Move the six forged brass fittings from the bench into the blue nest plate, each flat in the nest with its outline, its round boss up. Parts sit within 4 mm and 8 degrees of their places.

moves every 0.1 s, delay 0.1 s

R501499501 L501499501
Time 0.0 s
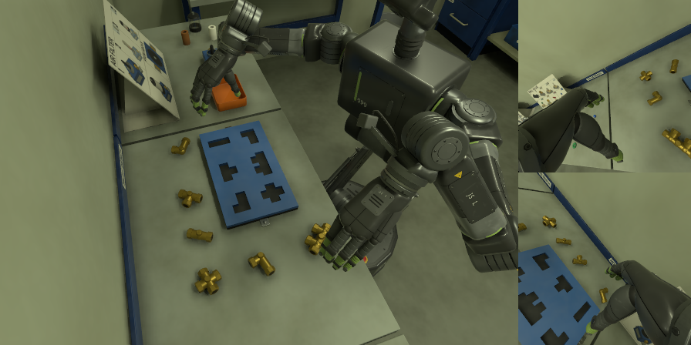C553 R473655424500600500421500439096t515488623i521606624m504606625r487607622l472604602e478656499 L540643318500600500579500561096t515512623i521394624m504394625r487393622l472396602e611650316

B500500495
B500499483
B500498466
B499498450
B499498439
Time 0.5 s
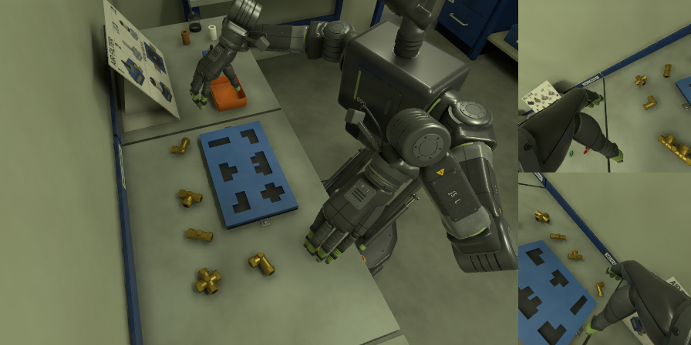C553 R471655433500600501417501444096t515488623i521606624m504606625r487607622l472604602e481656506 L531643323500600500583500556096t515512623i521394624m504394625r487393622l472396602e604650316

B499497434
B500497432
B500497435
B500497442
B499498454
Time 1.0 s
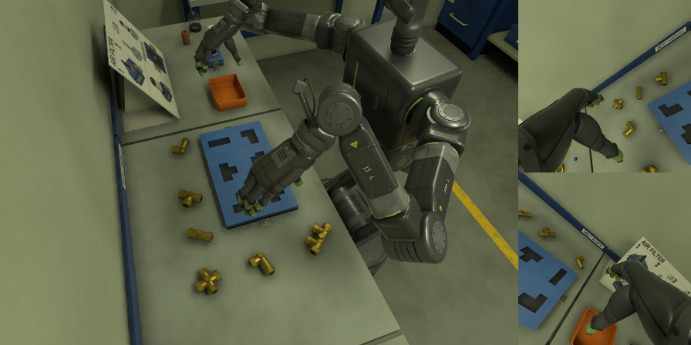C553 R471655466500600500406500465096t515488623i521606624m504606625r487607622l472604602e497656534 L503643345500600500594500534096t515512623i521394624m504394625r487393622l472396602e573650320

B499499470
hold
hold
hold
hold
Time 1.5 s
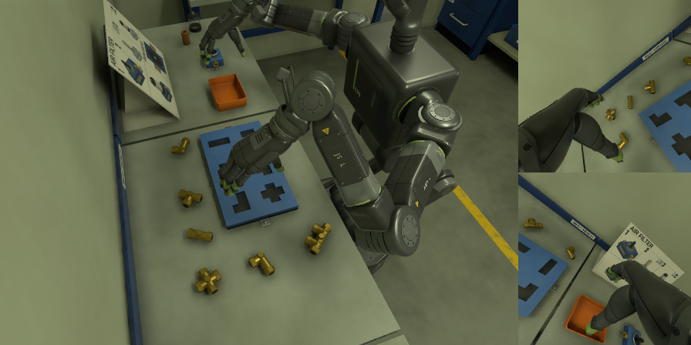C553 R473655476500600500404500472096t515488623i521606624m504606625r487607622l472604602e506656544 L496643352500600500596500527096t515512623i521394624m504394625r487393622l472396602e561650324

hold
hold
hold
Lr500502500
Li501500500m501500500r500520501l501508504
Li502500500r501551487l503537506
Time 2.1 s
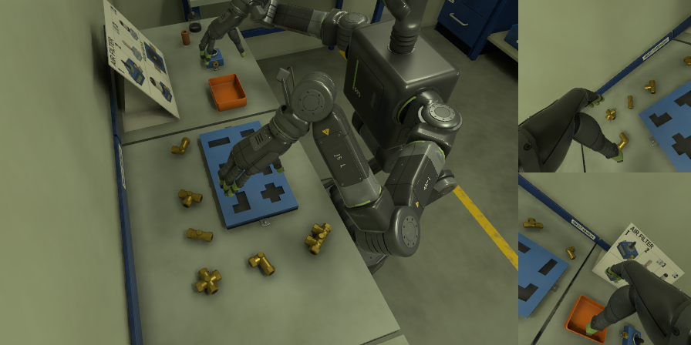C553 R473655475500600500404500472096t515488623i521606624m504606625r487607622l472604602e506656544 L496643352500600500596500527096t515512623i521394624m504394625r487394622l472396602e561650324

Li502500500m502500500r502562458l507561486
Lr502541448l506553460
Lr502515463l505526456
Ll501504474
Lr500500498
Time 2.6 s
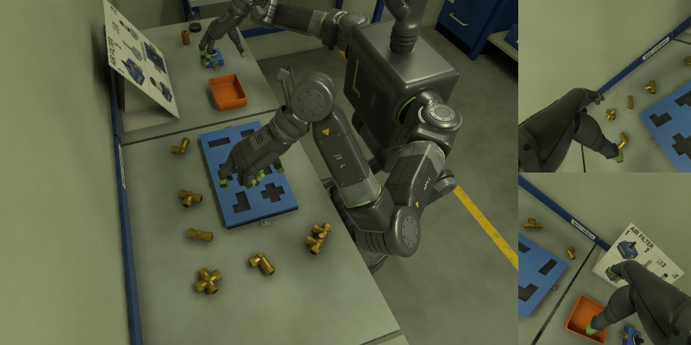C553 R473655475500600500404500472096t515488623i521606624m504606625r487607622l472604602e506656544 L496643352500600500596500527096t515512623i523394624m506394625r490460572l479462571e561650324

R501499501 L501500500t500498501i500506501m500503500r500499496l500499495
R504499506e505496509 L501504498t500492501i500511501m500508500
R508499514e513491520 L501510496t500489501i501514501m500512500l500500497e510502494
R514498527e526485535 L502520492500498500500t500488501i501512500m500512500e520502488
R520497538e539482546 L503530488500495500500t500488500i500509500m500512500e528504485
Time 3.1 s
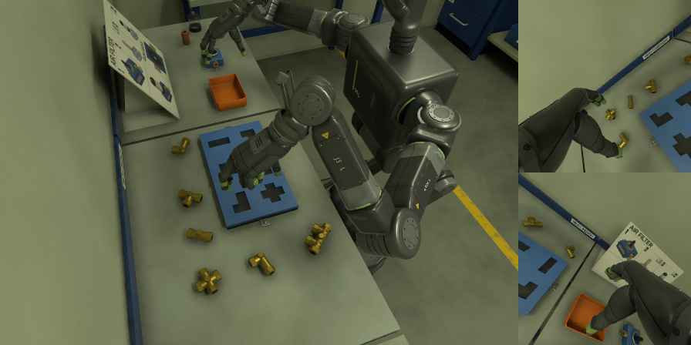C553 R474656478501600501404501472096t515488623i521606624m504606625r487607622l472604602e508654547 L495645351501600500596499527086t515505624i523406626m506402625r490460566l479461560e563651323

R525499547e549488549 L503543484500493500500t500494500i500504500m500505500e529514486
R527500551 L503551480500491501500t500495500i500503500m500505500e529521488
R526500552 L502556479500490500500t500496500i500502500m500502500e528524490
R526499552 L502557478500489500500t500483499i499508500m500508499r500500498l500500498
R527498551 L502555478500489500500t500499500i500501500m500501500r499500500l501500500
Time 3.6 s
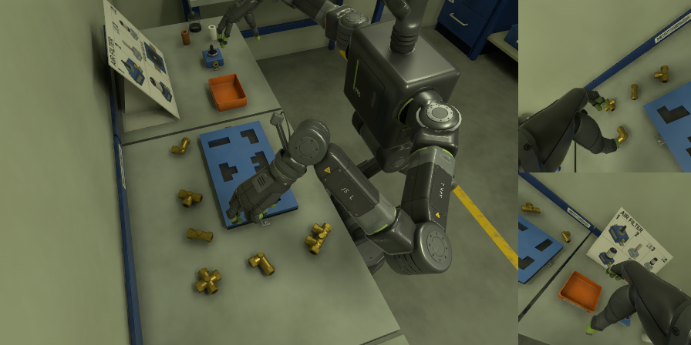C553 R486656501500600500404500472096t515488623i521606624m504606625r487607622l472604602e533649570 L496667343500600500592500539064t515493625i524415626m506413625r490460566l479461560e577658316

R528499551 L503554480500490501500t500502500i500498500m501500500r500500501l500500501
R528499551e579492517 L503548485500492501500m500498501r500500501l500500501
R527499551e574497509 L503540491500494500500
R525499548e564502502 L501529495e507512501
R521500544 L500519497
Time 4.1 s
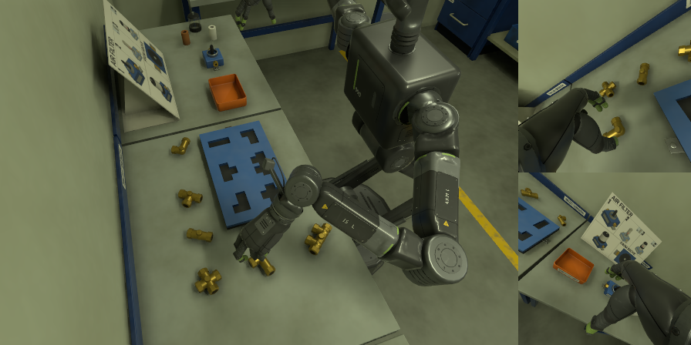C553 R500655527500600500404500472096t515488623i521606624m504606625r487607622l472604602e572645581 L497693335500600500585500553061t515491624i524415626m506415626r490460566l479461560e587667315

R515501531 L500509499
R509499520
R504499509
hold
hold
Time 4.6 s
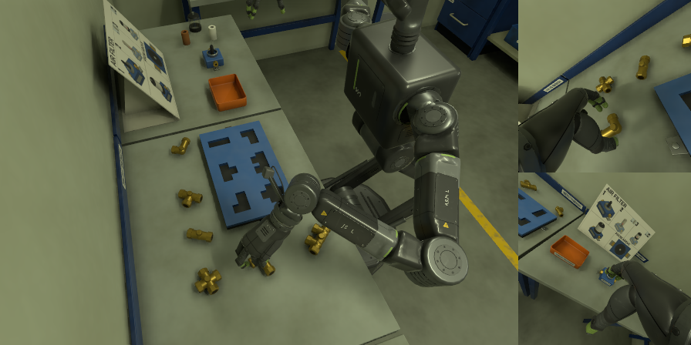C553 R507655541500600500404500472096t515488623i521606624m504606625r487607622l472604602e589647580 L498698334500600500584500554061t515491624i524415626m506415626r490460566l479461560e588669315

hold
hold
hold
L499499499
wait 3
L500503499
R500499499 L500507498
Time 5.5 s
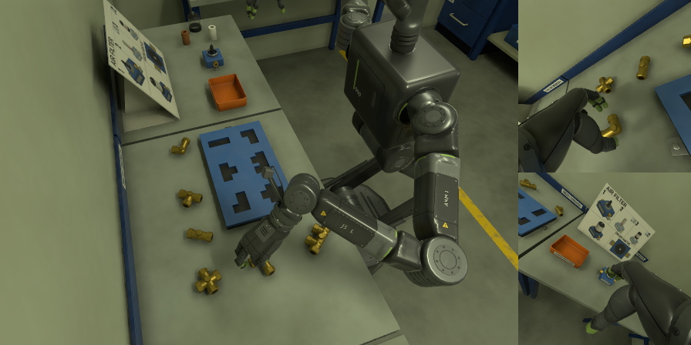C553 R507656542500600500404500472096t515488623i521606624m504606625r487607622l472604602e589647580 L497698334500600500584500554061t515491624i524415626m506415626r490460566l479461560e588669315

L500512498500499500500
L500515498
L500515499
L500513499
L501509500
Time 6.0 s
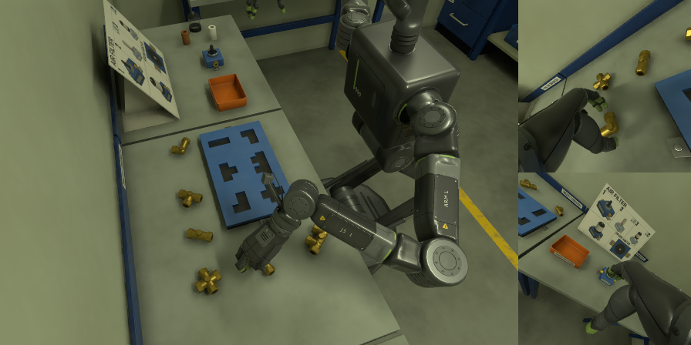C553 R507655541500600500404500472096t515488623i521606624m504606625r487607622l472604602e589647580 L497704333500600500584500555061t515491624i524415626m506415626r490460566l479461560e589671315

L500506499
hold
hold
hold
Lt500497500i500502500m500503500
Lt500494500i500504500m500505500
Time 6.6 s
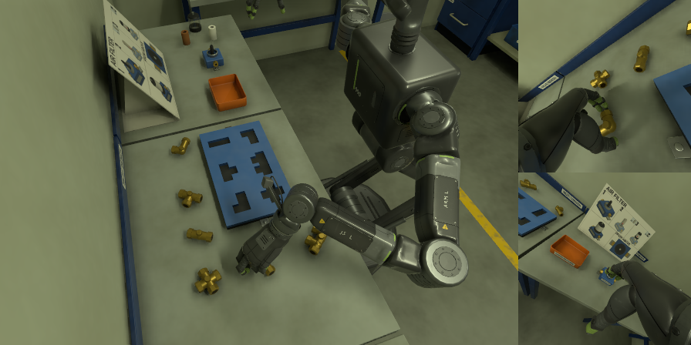C553 R507655541500600500404500472096t515488623i521606624m504606625r487607622l472604602e589647580 L498707333500600500584500555061t515491624i524415626m506415626r490460566l479461560e590672315

Li500504500m500505500
Lt500496500i500505500m500506500
Lt500496500i500505500m500506500
Li500505500m500506500
Lt500496500i500505500m500506500
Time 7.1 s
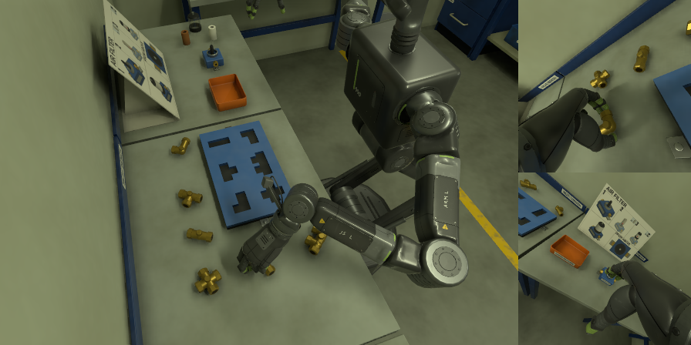C553 R507655541500600500404500472096t515488623i521606624m504606625r487607622l472604602e589647580 L498707333500600500584500555046t515484624i524422626m506424626r490460566l479461560e590672315

Lt500496500i500505500m500501499
Lt500501500i500506500
Lt500495499i500503499m500505498
Lt501483496i499508498m500511497r500500497l500500498
Lt502470492i499513497m500515496l501500497
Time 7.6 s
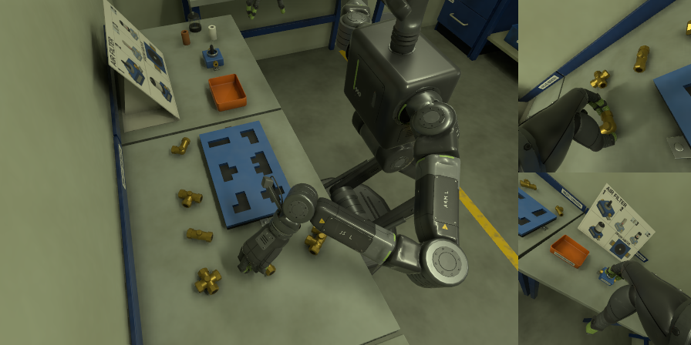C553 R507655541500600500404500472096t515488623i521606624m504606625r487607622l472604602e589647580 L498707333500600500584500555041t515483624i524427625m506427625r490460566l479461560e590672315

Lt503468491i498515497m500515496r500500497
Lt503468491i498515496m499516495r500500497l501499497
Lr500500497
Li499515496r500500497l500500498
Lr500500497l500500498
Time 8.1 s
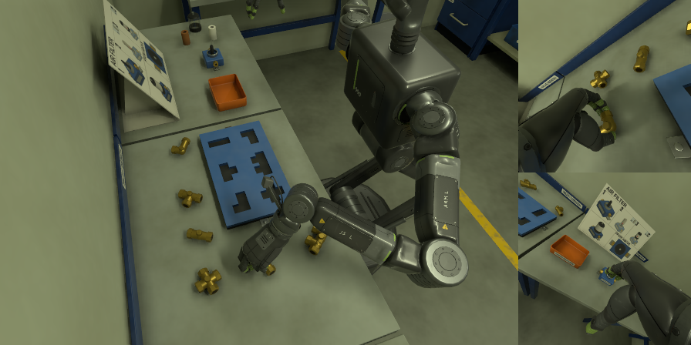C553 R507655541500600500404500472096t515488623i521606624m504606625r487607622l472604602e589647580 L498707333500600500584500555038t515481624i523428625m506428625r490460561l479460555e590672315

hold
L500497500r500499497l500499498
L500493500
L500485500
L499475502r499499499l500499499
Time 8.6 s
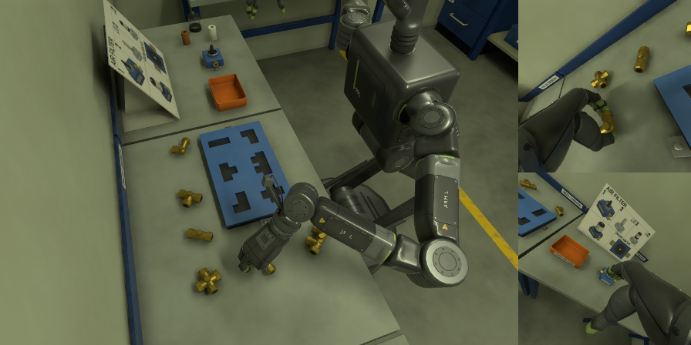C553 R507655541500600500404500472096t515488623i521606624m504606625r487607622l472604602e589647580 L498705333500600500584500555038t515481624i524428625m506428625r490459557l479459552e589672315

L499468511
L498465524500501500500
L497472540500502500500r500499499l500499499
L495484555500504500500
L494494564500505500500e460505517
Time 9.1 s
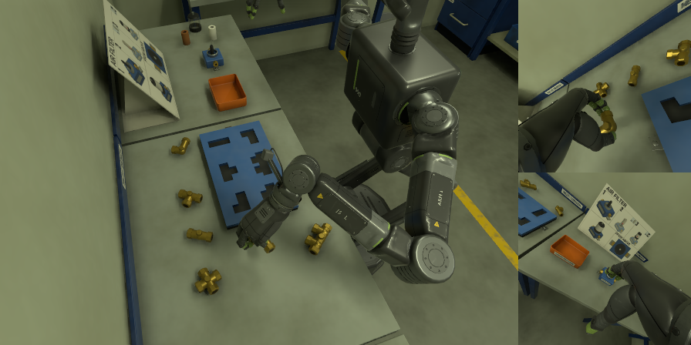C553 R507655541500600500404500472096t515488623i521606624m504606625r487607622l472604602e589647580 L497691345500600500585500553038t515481624i524428625m506428625r490458556l478458551e582670316

L495499565500505499500e458505520
L495499566500505500500e456505525
L495500566500506500500e456495525
L494498566500506500500e457478524
R500499499 L495498566500506499500e457465526
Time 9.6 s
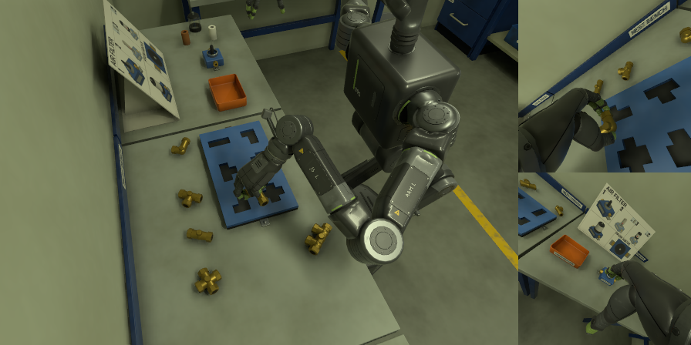C553 R507656541500600500404500472096t515488623i521606624m504606625r487607622l472604602e589647580 L494691379500600500589500545038t515481624i524428625m506428625r490458556l478458551e561671327

L495497565501505499500e458464531
L495499566501505500500e459467537
L495499566501505500500e462469542
L495498565500506500500e465477548
L495497564500506500500e469484551
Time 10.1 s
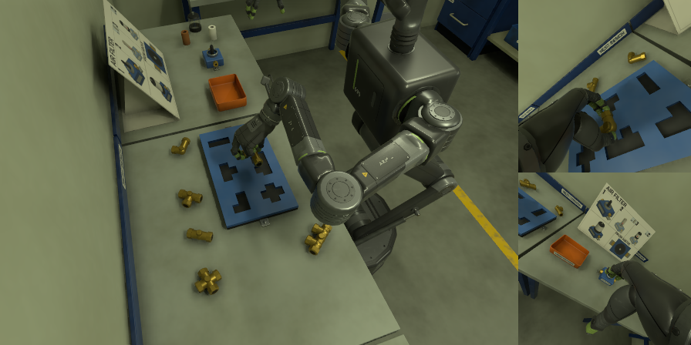C553 R507656542500600500404500472096t515488623i521606624m504606625r487607622l472604602e589647580 L492691413500600500593500537038t515481624i524428625m506428625r490458556l478458551e539655345

L495499563501505500500e473483552
L496502555501503500500e480487548
L497509543500502500500e486498540
L499513526e492507525
L500514512e496509513
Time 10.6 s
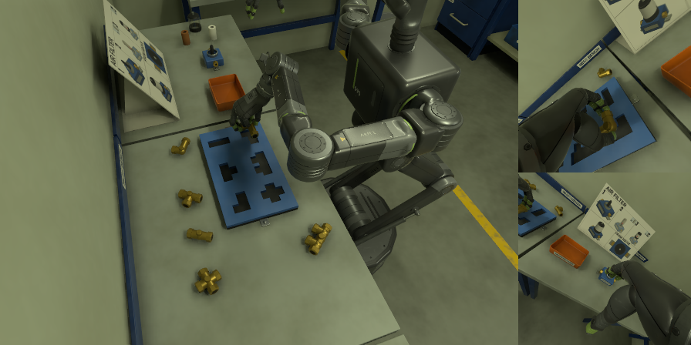C553 R507656542500600500404500472096t515488623i521606624m504606625r487607622l472604602e589646580 L490694441501600499595500530038t515481624i524428625m506428625r490458556l478458551e527648369

L500509502e499506504
Le500502501
hold
hold
hold
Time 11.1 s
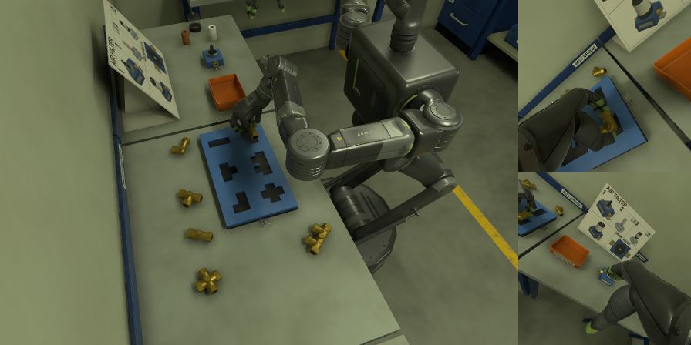C553 R507656541500600500404500472096t515488623i521606624m504606625r487607622l472604602e589646580 L490698443500600500595500530038t515481624i524428625m506428625r490458556l478458551e527651372

hold
hold
L501498499
hold
L501498499
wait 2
L500499498499500499500
L499501498497499498500
L498503498496499498500
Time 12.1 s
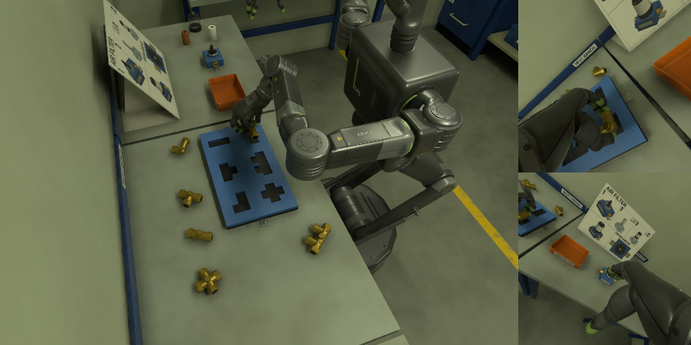C553 R507656541500600500404500472096t515488623i521606624m504606625r487607622l472604602e589646580 L490698443501600499595499530038t515481624i524428625m506428625r490458556l478458551e527651372

L499503499
L500503498
L501503499
L501503499
L500503499
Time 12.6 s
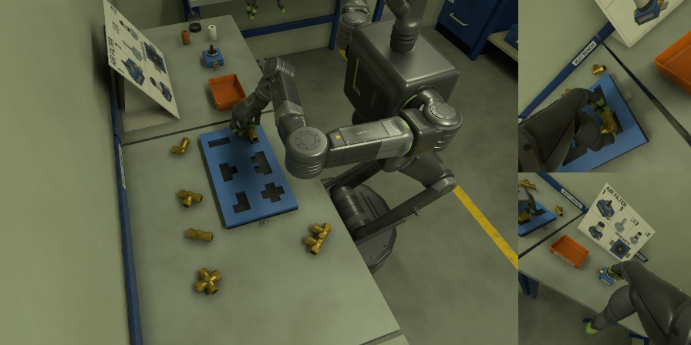C553 R507656541500600500404500472096t515488623i521606624m504606625r487607622l472604602e589646580 L489700442503600496595499531038t515481624i524428625m506428625r490458556l478458551e526652374

L500503499
L500504499
L501503499
L501502499
L501501499
